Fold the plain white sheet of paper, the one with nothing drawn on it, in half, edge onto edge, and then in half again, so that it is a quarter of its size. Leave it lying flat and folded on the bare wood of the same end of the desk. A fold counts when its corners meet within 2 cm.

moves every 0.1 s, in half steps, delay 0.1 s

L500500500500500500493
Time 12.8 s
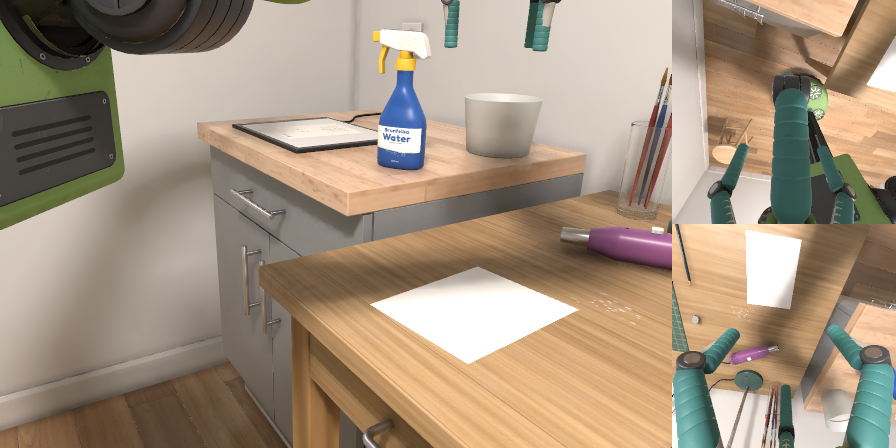C519 R546505403500600500403500524102e542461334 L456483452500600500597500476102e397441418

R504510499500490500500 L503514490500502497500
R509524499500476500493 L508536473501506494481
R517548496500456500500 L514566446503512490500
R523568494500436500496 L519596423505518487484
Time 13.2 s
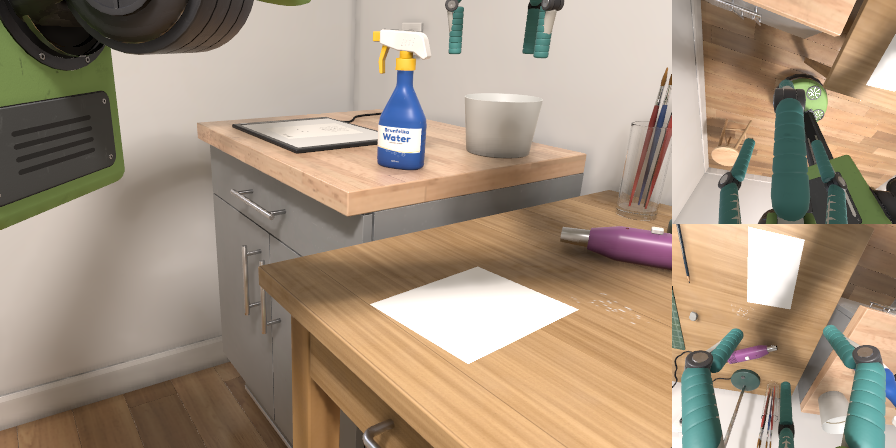C519 R547508403500600500401500515095e543463334 L457487449502600501597498474082e394440418

R529584492500422500500 L524616405507522483500e445480502
R531592493500412500496 L525628397508524480485e458486500
R533594494500410500500 L526634394508524480500e476490497
R530596494500408500495 L526636394508524480485e495496496
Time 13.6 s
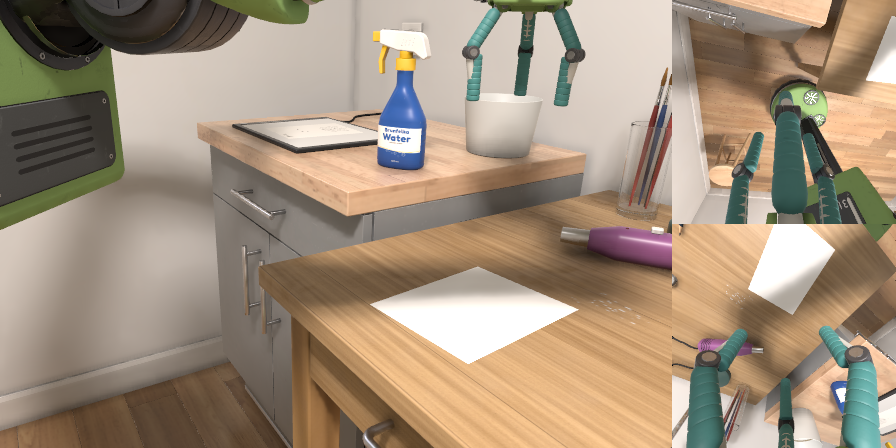C519 R551519401500600500402499478088e546471333 L461503437510599504593492464058e388438419

R530596494502408499500 L524638395508524480500e516498491
R528598495502408499496 L524638395509524481485e537498484
R527598496502408499500e504612499 L524638395509524481500e561496469
R527598496499410498500e500598500 L527638396511524480500e587492446
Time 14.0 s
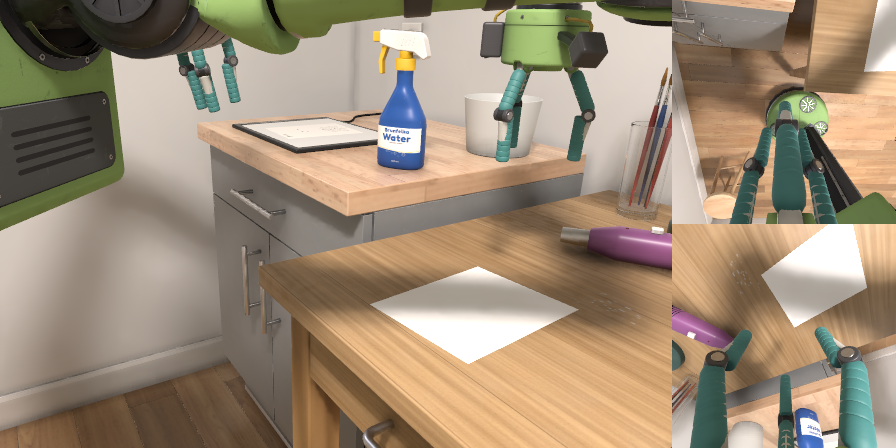C519 R556533400499600500424500436080e548487332 L465523421521597508587485453033e389437417

R521580495499426498500e496568498 L519614416508520484500e580498454
R514552495499452498500e496544498 L510574444505514489500e548512485
Re499520498 Le510528528
L500512490e484542558
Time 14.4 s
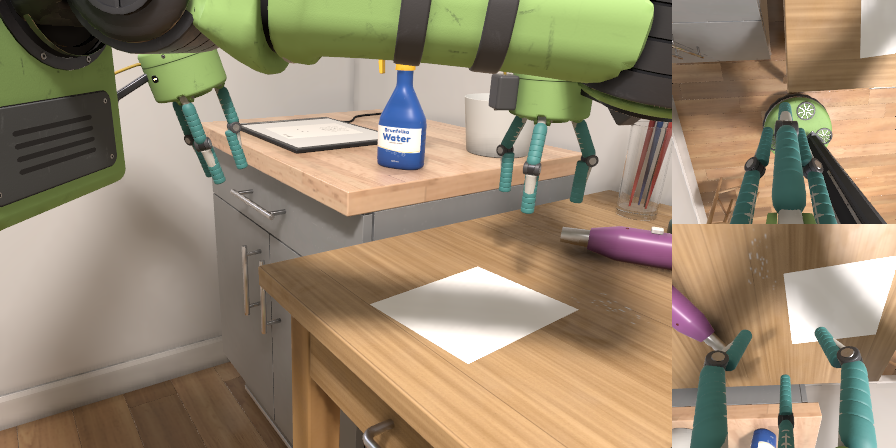C519 R559545400499600500453500412080e548500332 L468540409529595509580481443033e400438412

Le475554572
Le472564576
Le472572576
Le476578573
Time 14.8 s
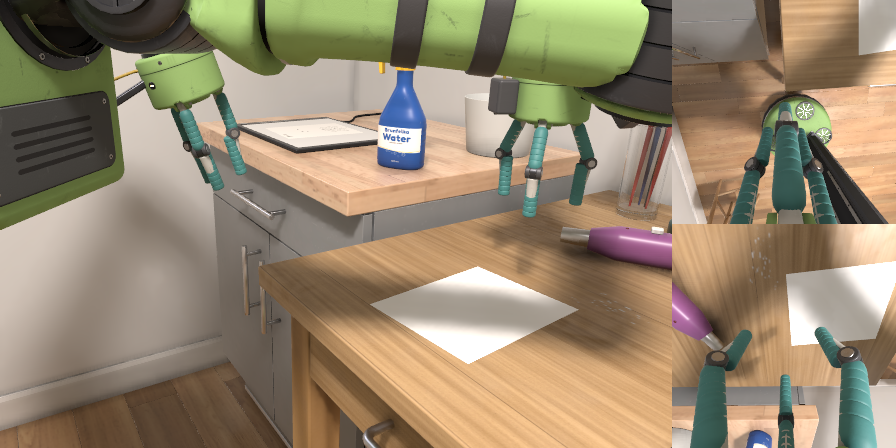C519 R559546400500600500454500411080e548500332 L468541408530595509580480443033e398444420

R500506500500494500496 L502508496502502499487e486582564
R504532499500470500500 L509544471505508494500e518574539
R510562498500444500494 L516586442509514489477e557566511
R515586497500424500500 L523620415511520485500e590572493
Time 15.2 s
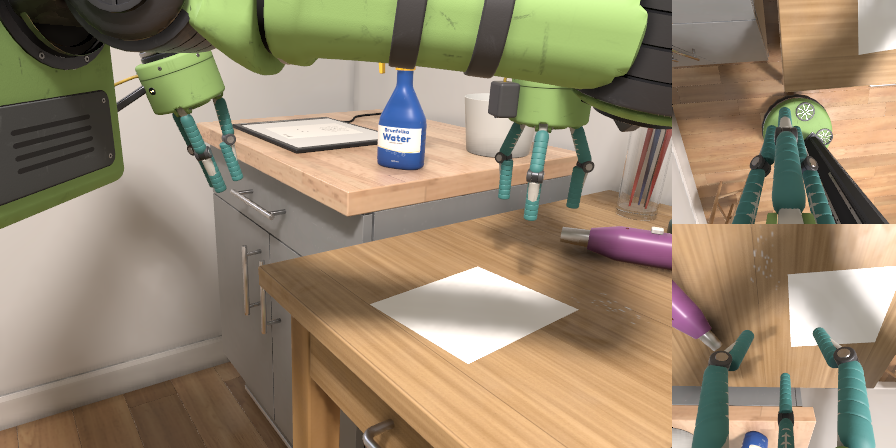C519 R559547400500600500460500408073e548501332 L468543407531595509578480441016e395456430

R517592496500418500500 L525628407513520484490e602586485
R510582498500426500500 L522614416511518485500e586600491
R506562498502442499500 L514588434509514489500e563596495
R503538500502464499500 L508554460506510491500e533572501
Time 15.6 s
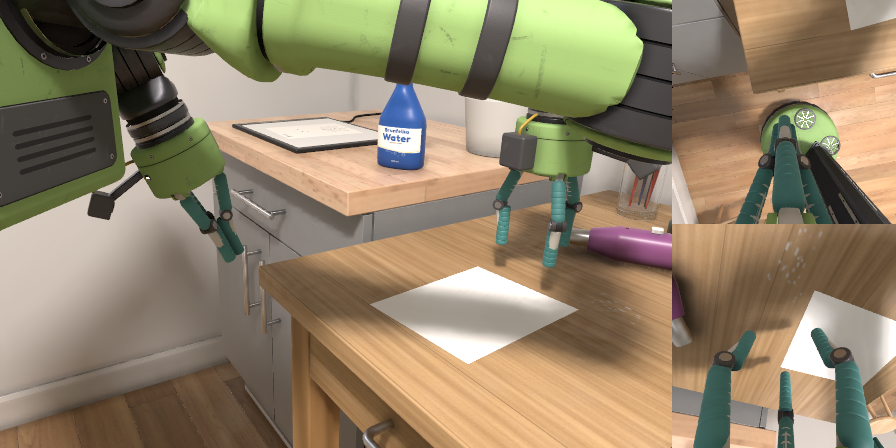C519 R561561399500600499499499400071e547506331 L472562394539591512571479433002e409468429

R500520500
R500508500500492500500
hold
R500500500
